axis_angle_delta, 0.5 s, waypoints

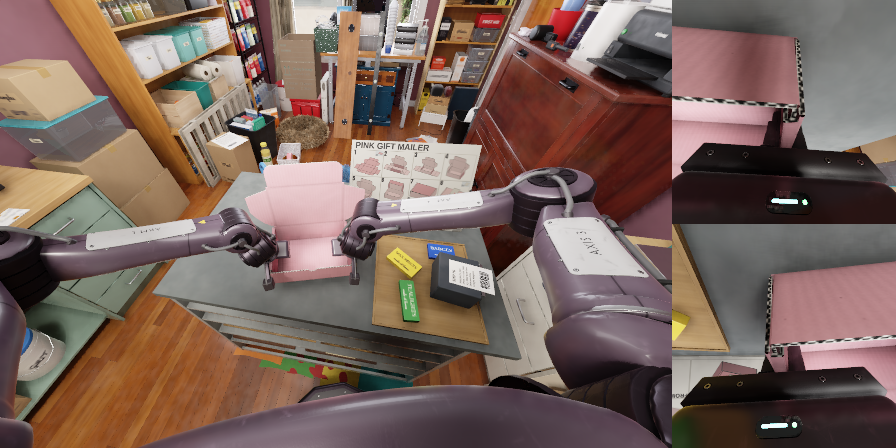R 540 -113 47, 53 -2 -85, 4 100 0, 9. L 557 116 51, 53 -1 -85, 4 100 2, 9. Base. Head -9 49. Camera 135 -15 646, 65 -10 -76, -15 -99 0

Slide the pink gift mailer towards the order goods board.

right position: 0.0 0.2 0.0; rotation: -0.45 -0.35 0.82 0.7; gripper: 0.7
left position: -0.1 -0.1 0.0; rotation: -0.36 0.37 -0.85 0.7; gripper: 0.7
base: 0.2 -4.0 1.9
